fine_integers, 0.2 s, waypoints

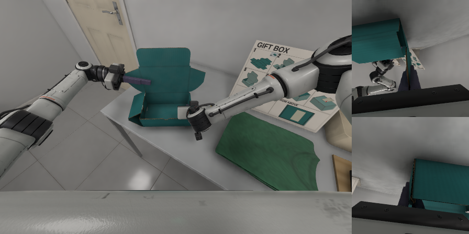R 543 -70 31, 76 1 -65, -2 100 0, 8. L 594 127 150, 2 -98 -21, 100 2 1, 2. Base. Head 0 54. Camera 143 0 496, 58 0 -81, 0 -100 0
54280,-7004,3101,-195,22740,47,839,59432,12744,15029,13543,13693,-10862,248,0,0,0,9,9479

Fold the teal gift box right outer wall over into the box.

54285,-6983,3120,-109,22876,51,570,59358,12798,14920,13648,13681,-10916,5570,1,16,9,-9,9478
